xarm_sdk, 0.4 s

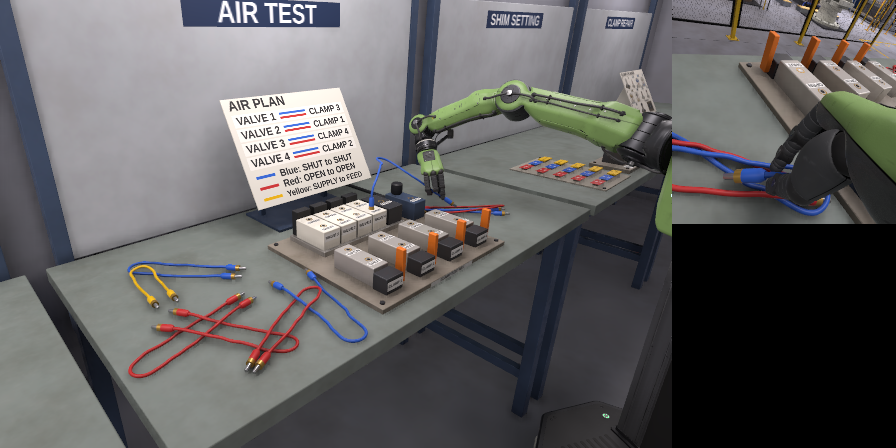R 372 -547 900, -19 16 -97, 40 91 7, 0, tips 17 37 125, 21 56 126, 6 33 91, -11 41 107. Base. Camera 1030 623 1361, -25 -88 -39, -96 27 0
arm.set_servo_cartesian([371.7, -547.2, 900.4, 175.8, -13.8, 157.5])
arm.set_gripper_position(0)
arm.move_thumb(17.5, 36.7, 125.2)
arm.move_index(21.0, 55.5, 126.2)
arm.move_middle(5.7, 33.0, 90.6)
arm.move_ring(-10.5, 40.6, 107.2)
base.move(0.0, 0.0, 0.0)

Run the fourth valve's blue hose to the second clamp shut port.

arm.set_servo_cartesian([371.9, -546.7, 913.0, 175.8, -13.8, 157.5])
arm.move_thumb(16.8, 40.7, 124.2)
arm.move_index(20.9, 54.2, 125.8)
arm.move_middle(5.7, 33.4, 91.5)
arm.move_ring(-9.5, 37.0, 103.8)
base.move(0.1, 0.0, 0.0)
